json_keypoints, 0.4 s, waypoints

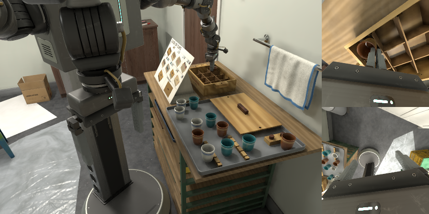R 544 -275 431, 0 0 -100, 0 -100 0, 110. L 42 834 73, -2 10 -100, 23 -97 -10, 5. Base. Camera 863 -449 718, -62 58 -53, 71 70 -7
{"right": {"points": [543.9, -275.3, 550.5, 543.8, -210.4, 430.5, 543.8, -340.4, 430.5]}, "left": {"points": [45.2, 822.0, 192.0, 45.3, 821.6, 71.4, 39.5, 845.6, 73.8]}, "base": [0.0, 0.0, 0.000]}

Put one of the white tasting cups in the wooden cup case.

{"right": {"points": [543.8, -275.2, 550.6, 543.7, -210.2, 430.6, 543.7, -340.2, 430.6]}, "left": {"points": [45.0, 822.0, 191.9, 46.8, 814.5, 70.5, 37.6, 853.0, 74.5]}}
